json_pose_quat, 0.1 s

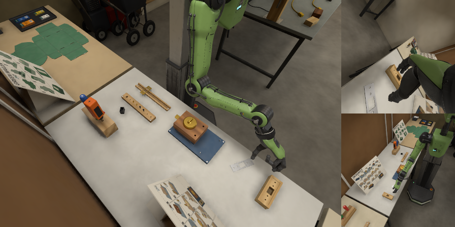R 553 -296 95, 11 -39 -91, 98 19 4, 72, tips 15 3 125, 23 90 126, 7 90 126, -10 40 66. Base. Camera 414 -723 806, -36 40 -84, 74 68 1
{"arm": {"position": [0.553, -0.296, 0.095], "rotation": [0.173, 0.626, 0.751, -0.119], "gripper": 0.072, "thumb": [0.015, 0.003, 0.125], "index": [0.023, 0.090, 0.126], "middle": [0.007, 0.090, 0.126], "ring": [-0.010, 0.040, 0.066]}, "base": [0.000, 0.000, 0.000]}

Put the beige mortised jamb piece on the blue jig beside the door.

{"arm": {"position": [0.593, -0.318, 0.088], "rotation": [0.157, 0.653, 0.731, -0.119], "index": [0.023, 0.091, 0.126]}}
